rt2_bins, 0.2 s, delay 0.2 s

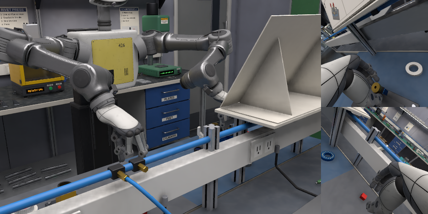R 793 -355 143, 0 0 -100, 95 32 0, 32, tips 15 26 134, 26 75 136, 7 75 136, -11 43 71. L 714 146 87, 0 -2 -100, -62 -78 1, 29, tips 15 -28 134, 26 -73 135, 7 -73 135, -11 -43 71. Camera 1452 -762 501, -76 59 -27, 62 79 -2

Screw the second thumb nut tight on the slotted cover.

0 128 128 128 128 128 128 174 128 128 128 128 128 128 128 128 128 128 128 128 128 129 127 128 127 130 183 128 128 128 128 128 128 128 128 128 128 128 128
